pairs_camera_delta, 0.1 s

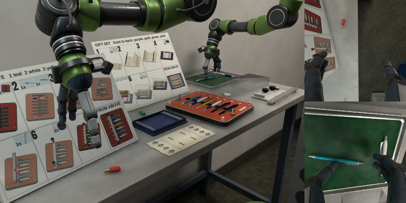R 320 -156 1613, 11 89 44, 66 -40 64, 85, tips 0 -52 145, 12 50 147, -12 50 147. L -149 52 619, 1 94 34, 58 28 -77, 126, tips 0 75 145, 12 -74 147, -12 -74 147. Base. Camera 449, -1 -94 -34

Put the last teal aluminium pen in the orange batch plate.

R: position x=-4 y=-2 z=+7 rotation rx=+0.2 ry=+0.1 rz=-0.1 grip=+1 thumb thumb_x=+0 thumb_y=+0 thumb_z=+0 index index_x=+0 index_y=+0 index_z=+0 middle middle_x=+0 middle_y=+0 middle_z=+0 | L: position x=+0 y=+0 z=+0 | base forward=+0 left=+0 turn_left=+0.0
